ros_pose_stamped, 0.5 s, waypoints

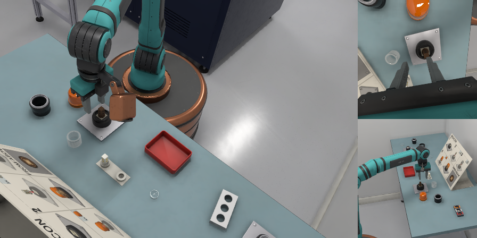R 578 358 110, 0 0 -100, -98 -19 0, 42. Camera 876 900 854, -49 -38 -78, -74 65 15
pose: {position: {x: 0.5775, y: 0.3583, z: 0.1097}, orientation: {x: -0.770, y: 0.638, z: -0.002, w: 0.001}}
gripper: {position: 0.0416}

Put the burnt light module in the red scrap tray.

pose: {position: {x: 0.5567, y: 0.3549, z: 0.0889}, orientation: {x: -0.769, y: 0.639, z: -0.001, w: 0.000}}
gripper: {position: 0.0326}
